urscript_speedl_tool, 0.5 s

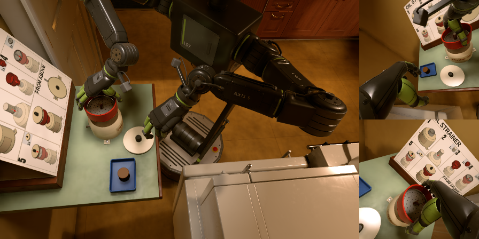R -216 718 498, 0 100 1, -95 0 -30, 96, tips 15 -16 121, 21 118 116, 4 113 121, -13 105 120, -28 99 105. L -4 665 378, 0 100 0, 87 0 49, 65, tips 15 -7 124, 24 -86 125, 6 -86 125, -10 -41 66, -21 -39 60. Base. Camera 879, 7 85 53, 100 -8 0

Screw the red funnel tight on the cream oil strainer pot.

speedl(in_tool([0.006, 0.003, 0.000, 0.01, -0.01, 0.99]), a=5) # right
rq_move(3) # right
set_thumb([0.000, 0.020, 0.004]) # right
set_index([0.000, -0.008, 0.004]) # right
set_middle([0.000, -0.006, 0.000]) # right
set_ring([-0.001, 0.017, -0.004]) # right
set_little([0.000, 0.022, -0.015]) # right
speedl(in_tool([0.000, 0.001, 0.000, 0.00, 0.00, 0.00]), a=5) # left
rq_move(82) # left
set_thumb([0.000, 0.000, 0.000]) # left
set_index([0.000, 0.000, 0.000]) # left
set_middle([0.000, 0.000, 0.000]) # left
set_ring([0.000, 0.000, 0.000]) # left
set_little([0.000, 0.000, 0.000]) # left
set_base([0.000, 0.000, 0.000])
